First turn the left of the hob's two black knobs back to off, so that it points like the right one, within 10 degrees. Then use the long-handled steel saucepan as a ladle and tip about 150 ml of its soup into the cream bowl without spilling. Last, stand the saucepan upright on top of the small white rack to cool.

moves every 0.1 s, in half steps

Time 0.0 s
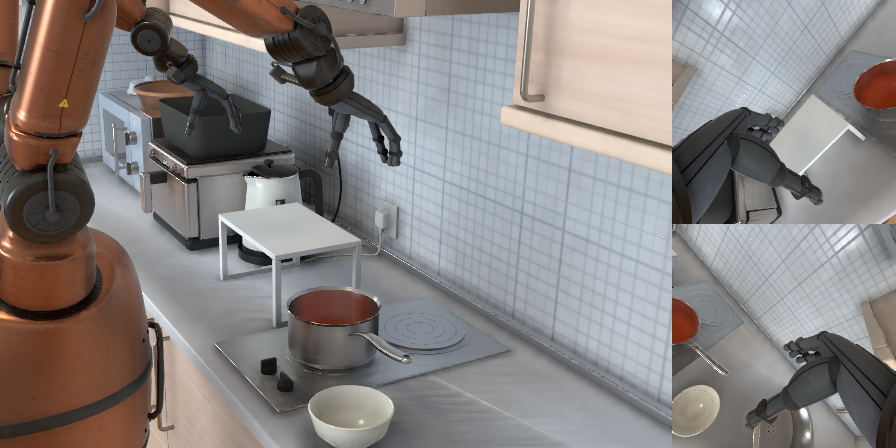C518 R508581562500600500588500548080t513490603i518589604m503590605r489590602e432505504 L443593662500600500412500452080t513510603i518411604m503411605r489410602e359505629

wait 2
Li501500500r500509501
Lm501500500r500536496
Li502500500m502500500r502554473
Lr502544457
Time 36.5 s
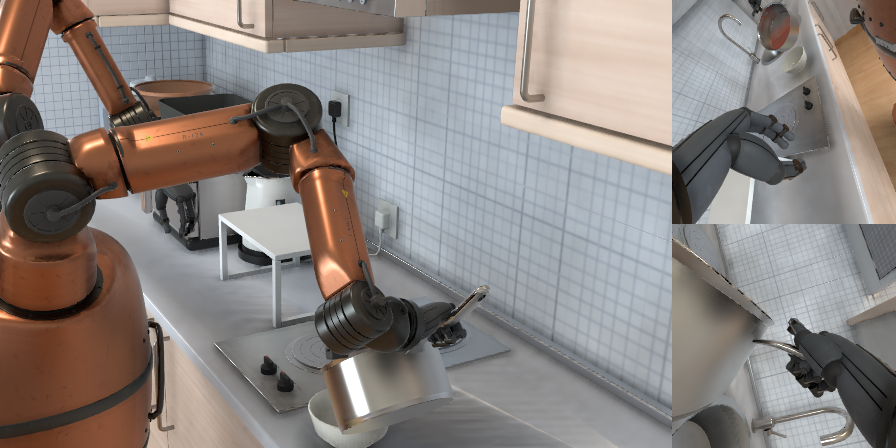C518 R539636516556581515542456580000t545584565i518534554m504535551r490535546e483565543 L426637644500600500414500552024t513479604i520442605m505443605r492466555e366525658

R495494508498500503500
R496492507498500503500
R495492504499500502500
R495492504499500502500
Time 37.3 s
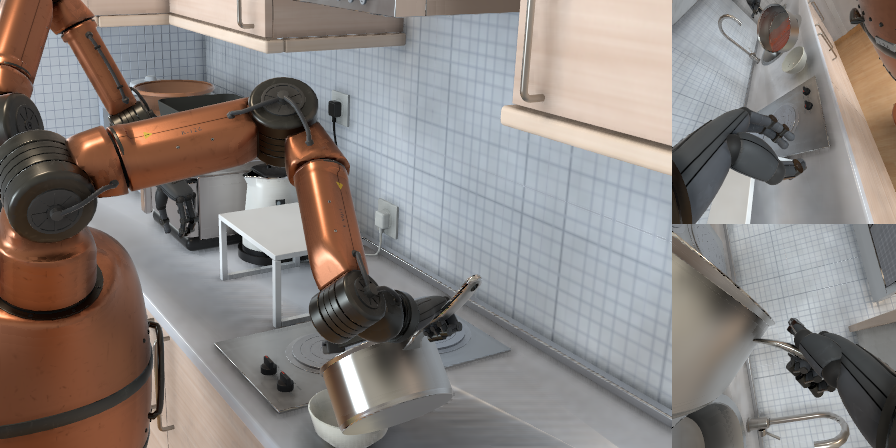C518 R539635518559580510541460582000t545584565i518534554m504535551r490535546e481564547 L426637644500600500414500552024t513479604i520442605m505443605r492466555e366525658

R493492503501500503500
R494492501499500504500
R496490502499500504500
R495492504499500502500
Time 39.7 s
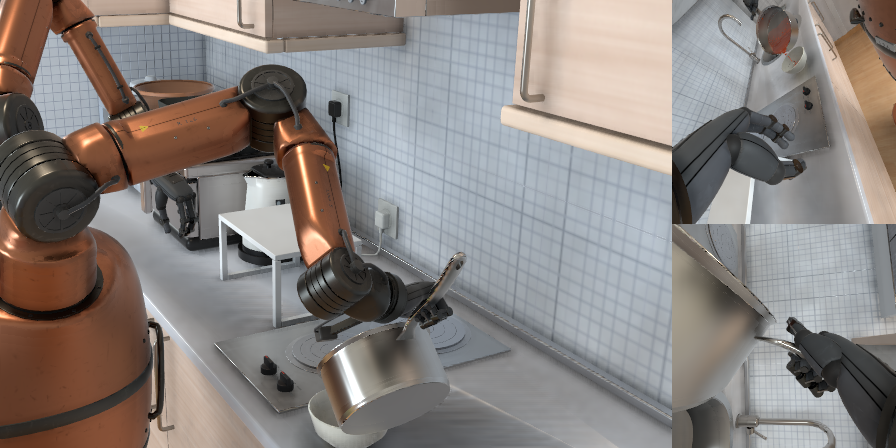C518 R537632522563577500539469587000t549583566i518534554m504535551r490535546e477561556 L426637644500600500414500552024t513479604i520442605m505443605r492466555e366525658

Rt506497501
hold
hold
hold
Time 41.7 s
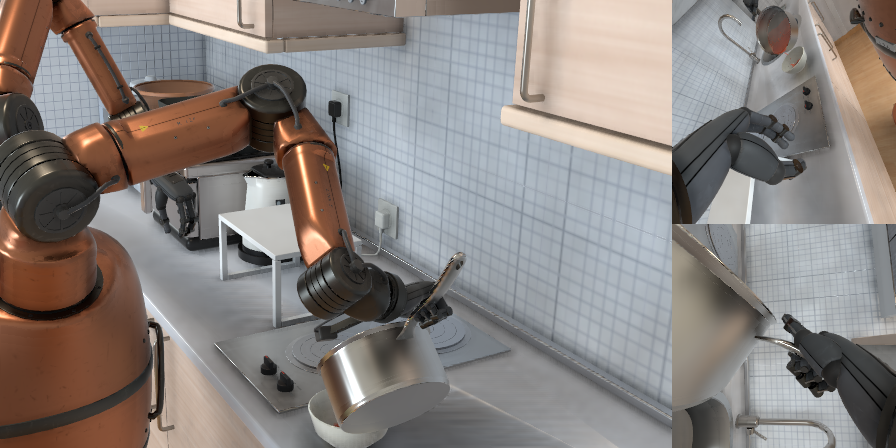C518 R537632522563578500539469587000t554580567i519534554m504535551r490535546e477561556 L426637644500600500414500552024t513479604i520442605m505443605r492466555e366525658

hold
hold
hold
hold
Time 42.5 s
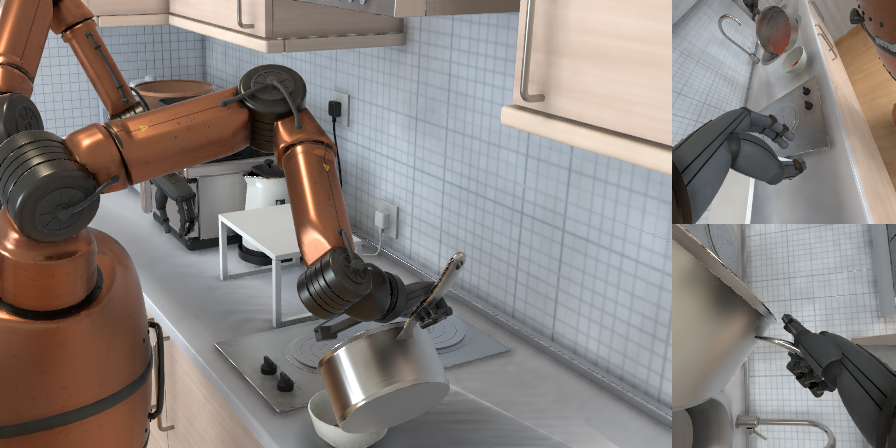C518 R537632522563578500539469587000t554580567i519534554m504535551r490535546e477561556 L426637644500600500414500552024t513479604i520442605m505443605r492466555e366525658

hold
hold
hold
hold
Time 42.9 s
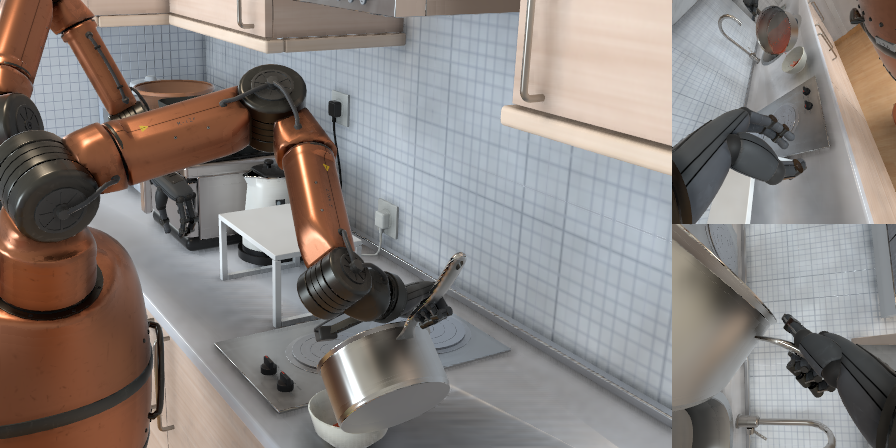C518 R537632522563578500539469587000t554580567i519534554m504535551r490535546e477561556 L426637644500600500414500552024t513479604i520442605m505443605r492466555e366525658

hold
hold
hold
hold
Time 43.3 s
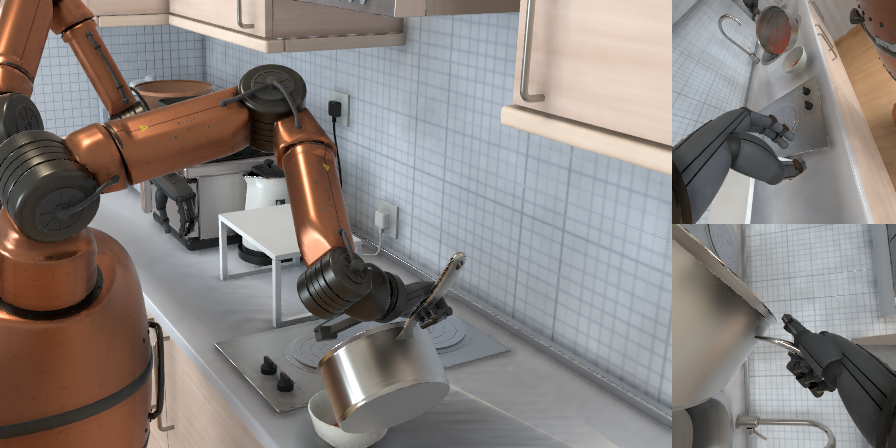C518 R537632522563578500539469587000t554580567i519534554m504535551r490535546e477561556 L426637644500600500414500552024t513479604i520442605m505443605r492466555e366525658

hold
hold
hold
hold
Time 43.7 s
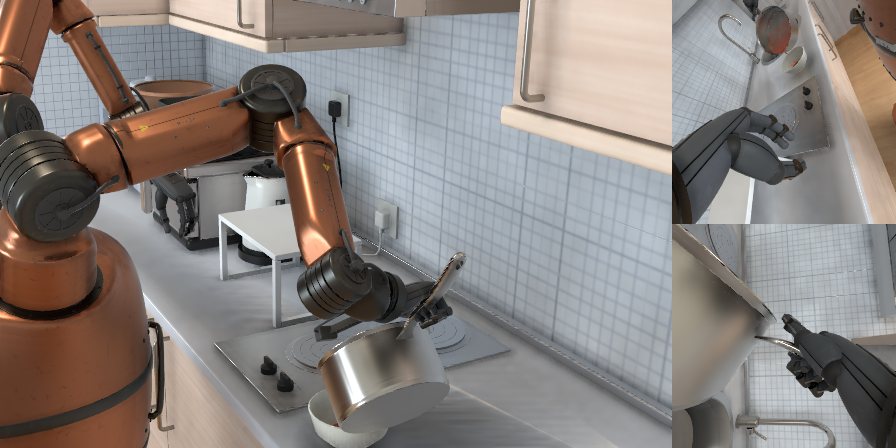C518 R537632522563578500539469587000t554580567i519534554m504535551r490535546e477561556 L426637644500600500414500552024t513479604i520442605m505443605r492466555e366525658

hold
hold
hold
hold
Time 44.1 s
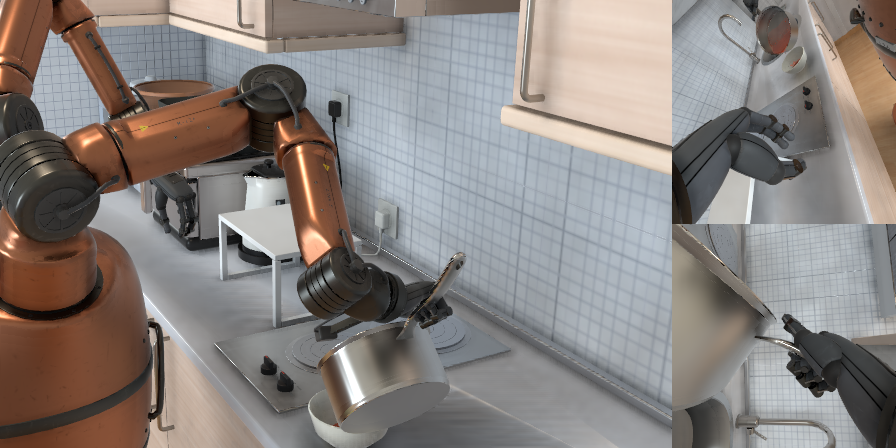C518 R537632522563578500539469587000t554580567i519534554m504535551r490535546e477561556 L426637644500600500414500552024t513479604i520442605m505443605r492466555e366525658

hold
hold
hold
hold
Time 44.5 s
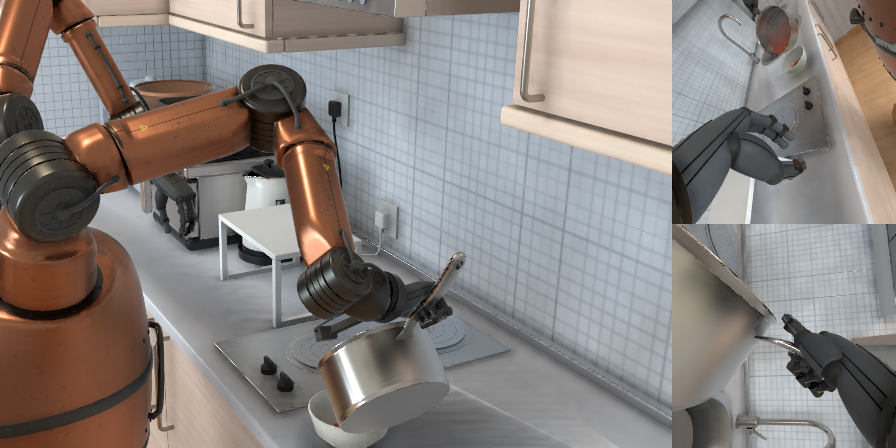C518 R537632522563578500539469587000t554580567i519534554m504535551r490535546e477561556 L426637644500600500414500552024t513479604i520442605m505443605r492466555e366525658

hold
hold
hold
hold
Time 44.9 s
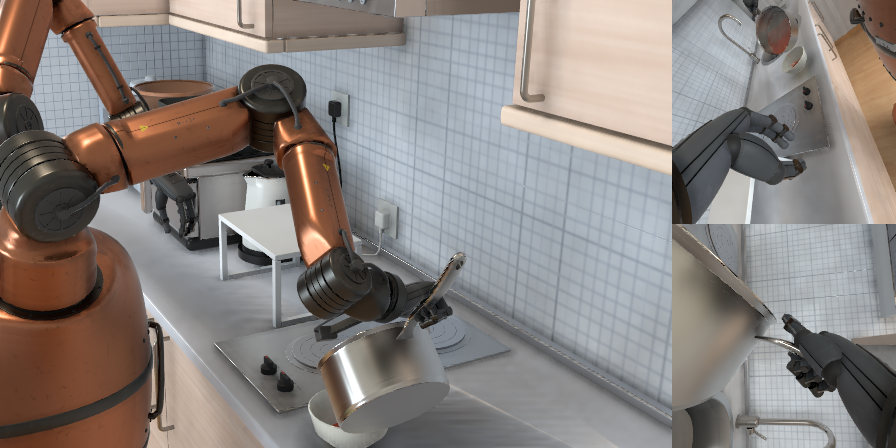C518 R537632522563578500539469587000t554580567i519534554m504535551r490535546e477561556 L426637644500600500414500552024t513479604i520442605m505443605r492466555e366525658

hold
hold
hold
hold
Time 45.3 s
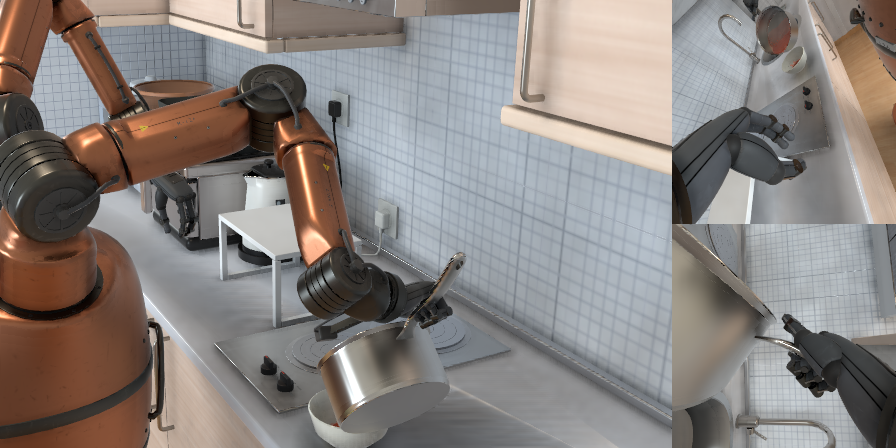C518 R537632522563578500539469587000t554580567i519534554m504535551r490535546e477561556 L426637644500600500414500552024t513479604i520442605m505443605r492466555e366525658

hold
hold
hold
hold
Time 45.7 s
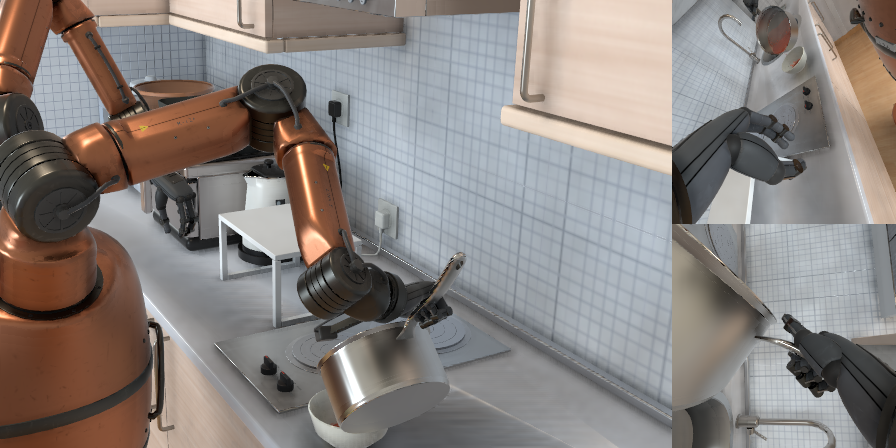C518 R537632522563578500539469587000t554580567i519534554m504535551r490535546e477561556 L426637644500600500414500552024t513479604i520442605m505443605r492466555e366525658

hold
hold
hold
hold
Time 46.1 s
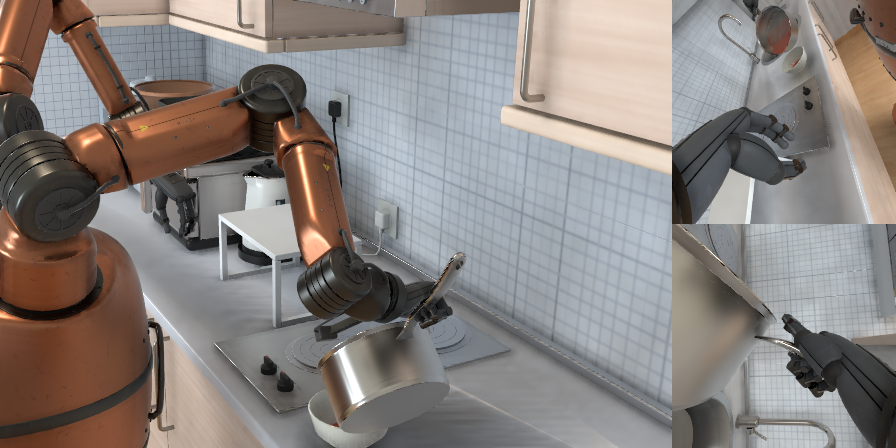C518 R537632522563578500539469587000t554580567i519534554m504535551r490535546e477561556 L426637644500600500414500552024t513479604i520442605m505443605r492466555e366525658

hold
hold
hold
hold
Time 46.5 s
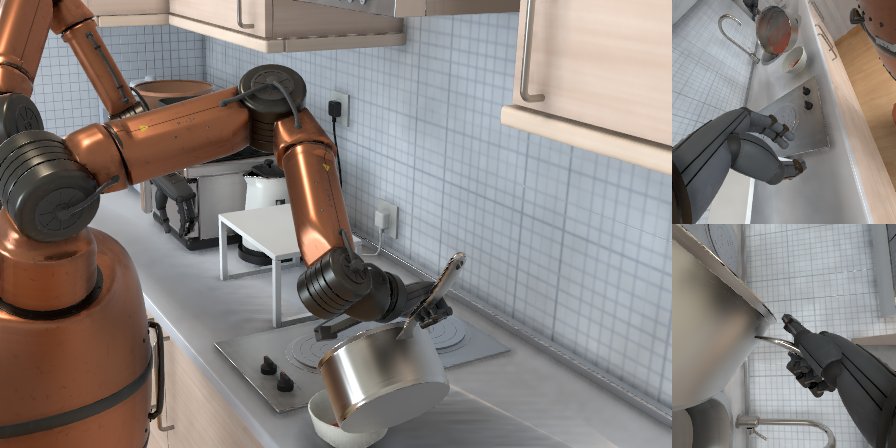C518 R537632522563578500539469587000t554580567i519535554m504535551r490535546e477561556 L426637644500600500414500552024t513479604i520442605m505443605r492466555e366525658

hold
hold
hold
R496494499501500503500
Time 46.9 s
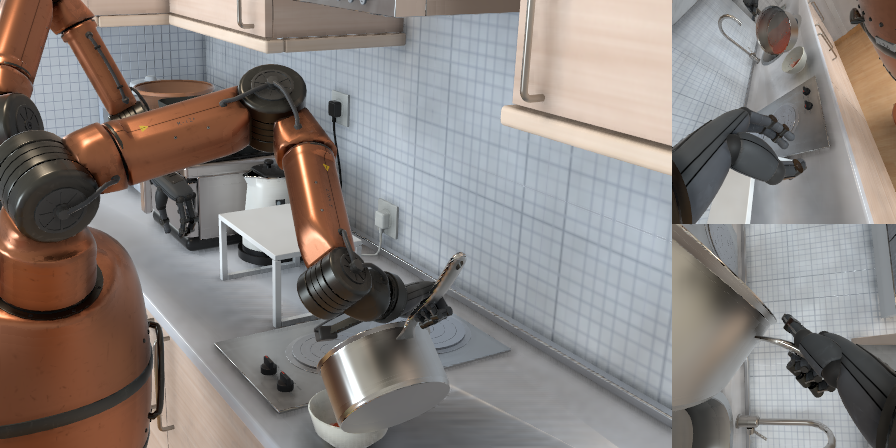C518 R537632522563577500539469587000t554580567i519535554m504535551r490535546e477561556 L426637644500600500414500552024t513479604i520442605m505443605r492466555e366525658

R494492501
hold
R494492501501500503500
R494492501m500502496
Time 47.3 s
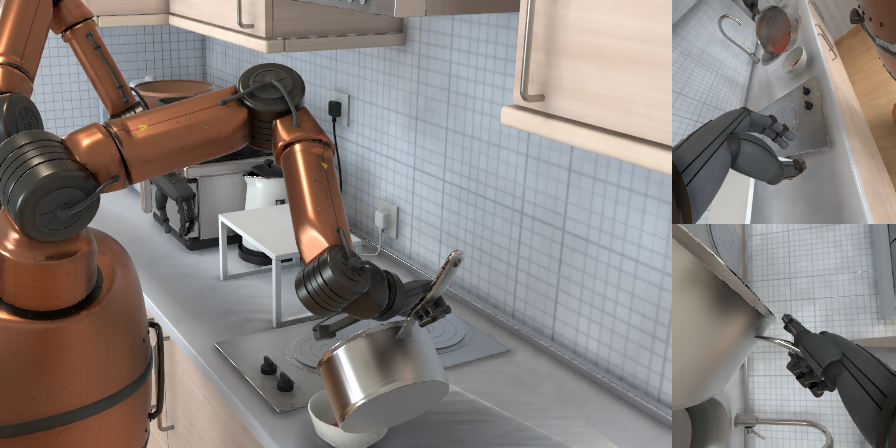C518 R536632523564577498538470587000t554580567i519535554m504535550r490535546e476560557 L426637644500600500414500552024t513479604i520442605m505443605r492466555e366525658

R494492501499500502500
R494492501499500502500
R494492501499500502500
R496492502
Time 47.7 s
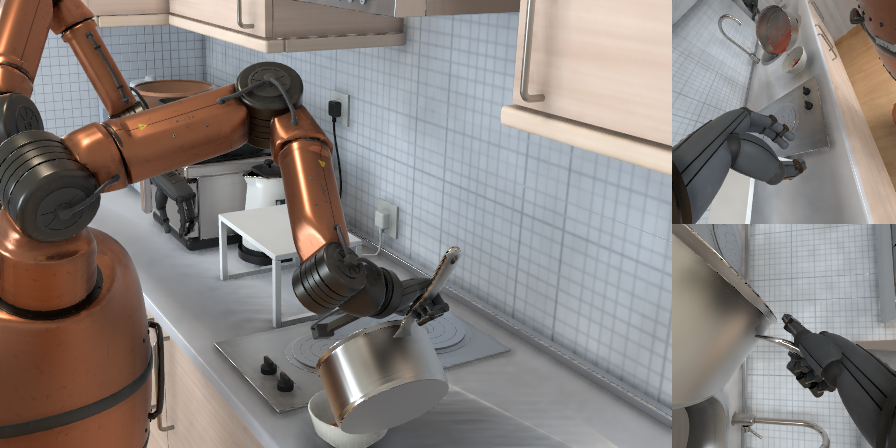C518 R536631523565576497538471588000t554580567i519535554m504535550r490535546e476560558 L426637644500600500414500552024t513479604i520442605m505443605r492466555e366525658

R496492502498500503500
R494492501
R493492503499500502500
R493490503
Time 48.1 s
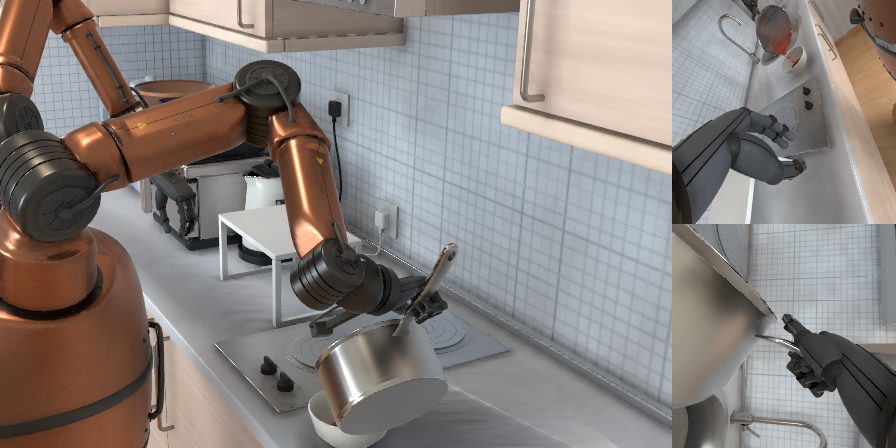C518 R535631523566575495538473589000t554580567i519535553m504535550r490535546e475560559 L426637644500600500414500552024t513479604i520442605m505443605r492466555e366525658

R496490502499500502500e494504513
R495490504e494506513
R492492505498500503500e495498504
R493492503498500503500e495492504
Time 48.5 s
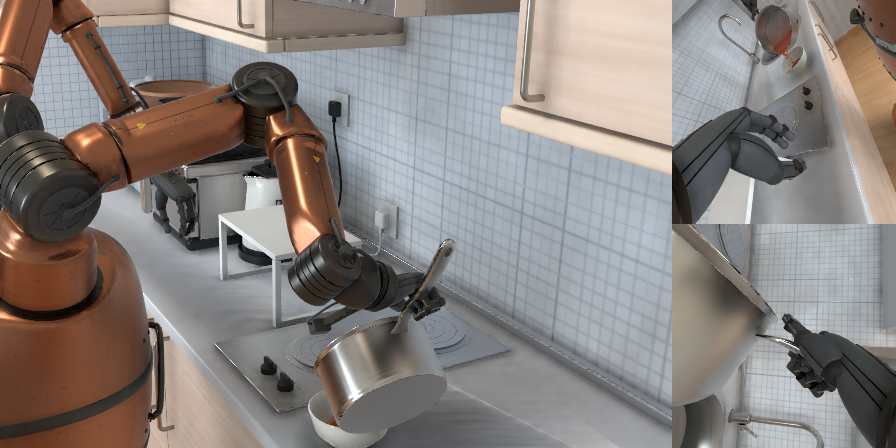C518 R535630524566574493537475589000t554581567i519535553m504535550r490535546e473561562 L426637644500600500414500552024t513479604i520442605m505443605r492466555e366525658

R496492502499500502500e496494502
R495492504499500502500e495496504
R495492504499500502500e495492504
R496492507499500502500e495494504
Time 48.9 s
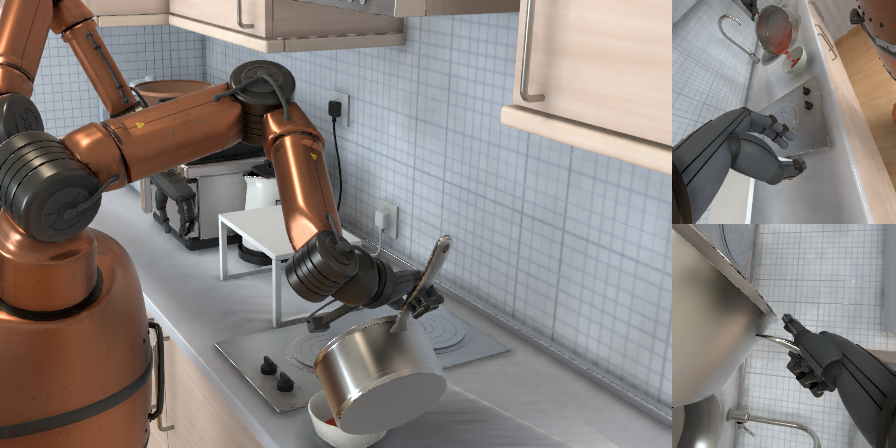C518 R535629524568573491537477590000t554581567i519535553m504535550r490535546e472560563 L426637644500600500414500552024t513479604i520442605m505443605r492466555e366525658

R496494507499500502500e495496504
R493494503498500503500e496498502
R494494501498500503500e497496501
Re498496499
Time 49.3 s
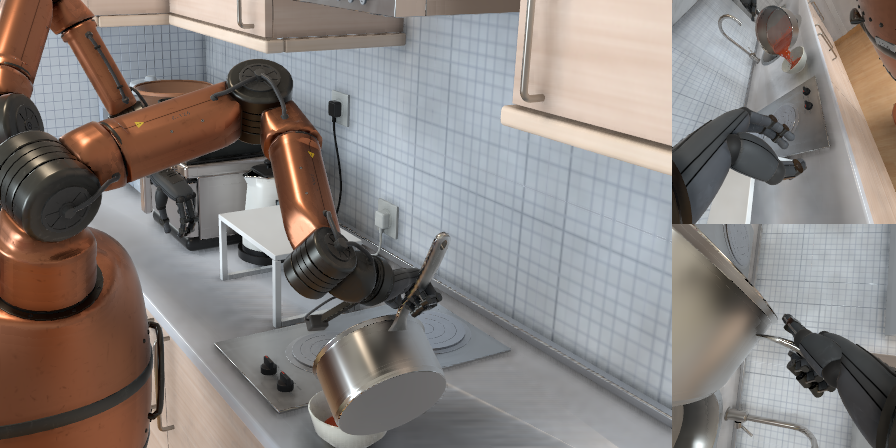C518 R534629525568572489537479591000t554581567i519535553m504535550r490535546e471560565 L426637644500600500414500552024t513479604i520442605m505443605r492466555e366525658

R496494502
hold
hold
hold
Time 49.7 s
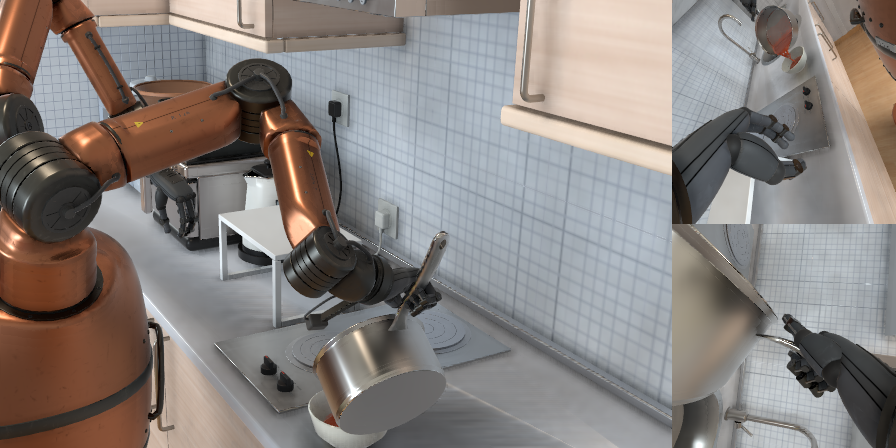C518 R534629525568573489537479591000t554581567i519535553m504535550r490535546e471560565 L426637644500600500414500552024t513479604i520442605m505443605r492466555e366525658

hold
hold
hold
hold
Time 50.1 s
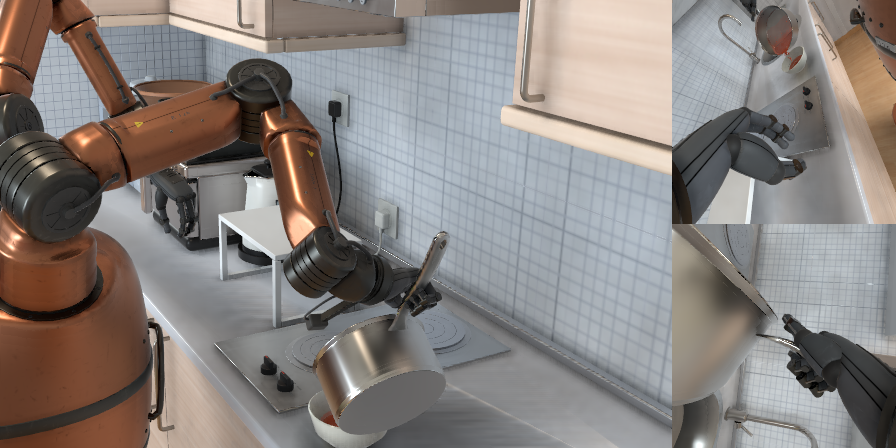C518 R534629525568573489537479591000t554581567i519535553m504535550r490535546e471560565 L426637644500600500414500552024t513479604i520442605m505443605r492466555e366525658

hold
hold
hold
R497494501501500503500
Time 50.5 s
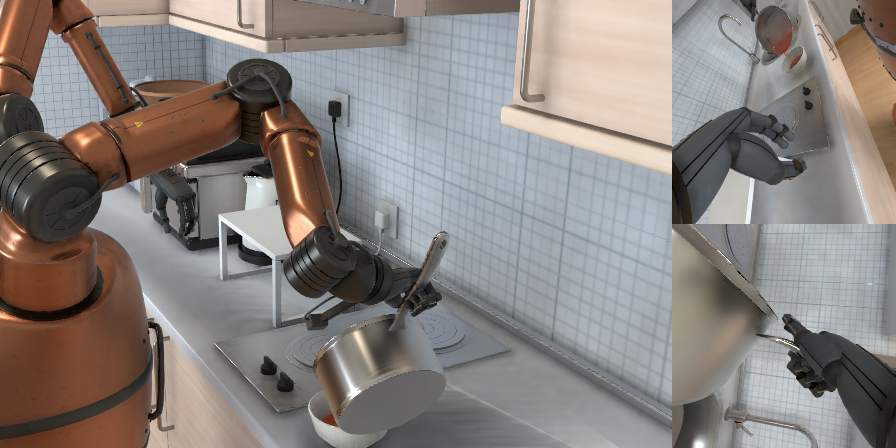C518 R534629525568573489537479591000t554581567i519535553m504535550r490535546e471560565 L426637644500600500414500552024t513479604i520442605m505443605r492466555e366525658

hold
hold
hold
hold
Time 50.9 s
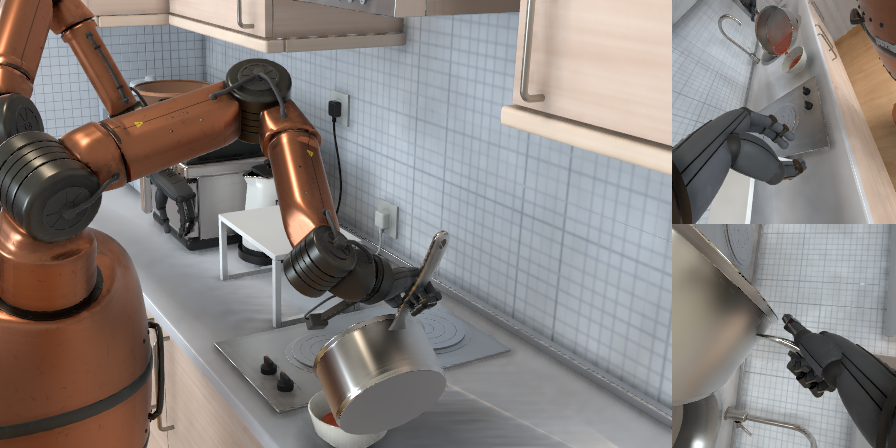C518 R534629525568572489537479591000t554581567i519535553m504535550r490535546e471560565 L426637644500600500414500552024t513479604i520442605m505443605r492466555e366525658

hold
hold
hold
hold
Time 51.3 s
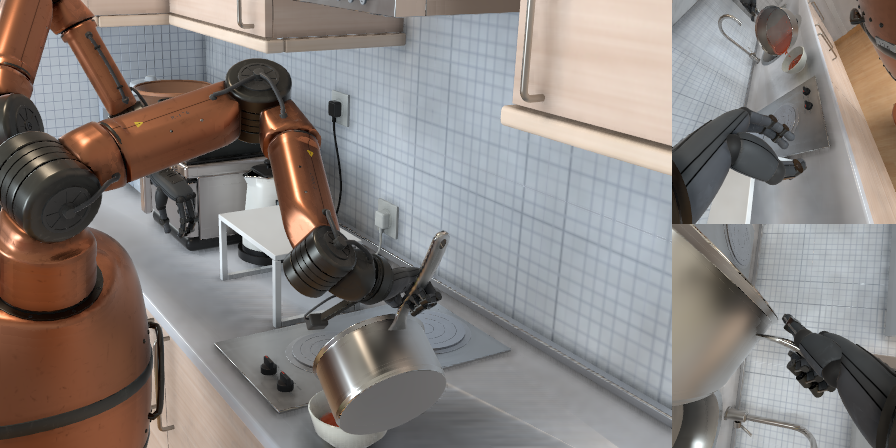C518 R534629525568572489537479591000t554581567i519535553m504535550r490535546e471560565 L426637644500600500414500552024t513479604i520442605m505443605r492466555e366525658

hold
hold
hold
hold
